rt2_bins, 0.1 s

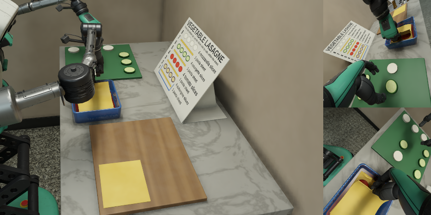R 442 118 70, -1 -54 -84, 2 84 -54, 0, tips 15 42 125, 25 48 125, 7 50 126, -10 43 56, -22 41 51. L 478 384 120, 1 0 -100, -60 80 -1, 63, tips 15 -8 124, 23 -86 125, 6 -86 125, -10 -40 66, -21 -39 59. Base. Camera 317 -1045 771, 28 77 -57, 95 -30 6

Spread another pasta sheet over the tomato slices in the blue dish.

0 128 130 128 128 128 128 255 128 128 128 128 128 128 128 128 128 128 128 128 128 128 128 128 128 128 128 128 128 87 128 128 128 128 128 128 128 128 128 128 128 128 128 128 128 128 128 128
